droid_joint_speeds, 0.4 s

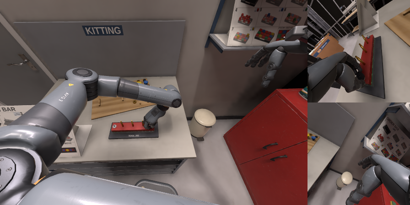R joints 53 105 -31 130 88 -70 50, 521 -295 1266, 0 0 -100, 100 0 0, 96, tips 17 -13 122, 29 106 123, 6 107 125, -18 107 121. L joints 75 34 -88 97 101 -103 -144, 439 82 930, -1 0 -100, 74 -68 -1, 24, tips 16 -25 124, 25 -66 124, 6 -65 124, -14 -42 56. Torso joints 750. Base. Head 10 50. Camera 126 13 1500, 63 11 -77, 17 -98 0

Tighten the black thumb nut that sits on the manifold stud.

[0.00, 0.01, 0.00, 0.00, 0.00, 0.01, 0.00, 0.00, 0.000, 0.000, 0.000, 0.000, 0.000, 0.000, 0.000, 0.000, 0.000, 0.000, 0.000, 0.000, 0.00, 0.00, 0.00, 0.00, 0.00, 0.00, 0.00, 0.67, -0.001, 0.011, -0.002, 0.000, -0.006, 0.000, 0.000, -0.007, 0.000, 0.000, 0.000, 0.000, 0.000, 0.000, 0.000, 0.000, 0.00, 0.00]
